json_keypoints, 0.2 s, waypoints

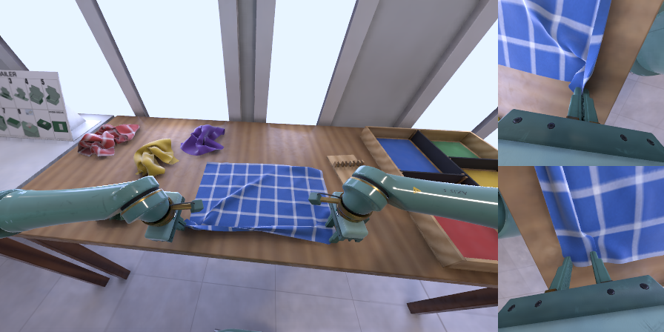R 419 -215 15, 0 0 -100, 100 0 0, 35. L 397 226 19, 21 -1 -98, -98 0 -21, 2. Base. Head 5 45. Camera 190 7 494, 70 6 -71, 9 -100 0
{"right": {"points": [418.0, -215.2, 134.9, 391.2, -214.8, 14.7, 445.9, -214.5, 15.0]}, "left": {"points": [372.3, 226.9, 136.6, 386.3, 226.1, 16.9, 407.8, 226.2, 21.5]}, "base": [0.0, 0.0, 0.000], "head": [0.086, 0.787]}

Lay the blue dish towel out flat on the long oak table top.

{"right": {"points": [411.6, -216.6, 132.4, 384.1, -216.2, 12.4, 438.5, -216.2, 12.3]}, "left": {"points": [372.8, 226.6, 136.6, 385.8, 226.0, 16.7, 409.0, 226.1, 21.6]}, "head": [0.087, 0.788]}
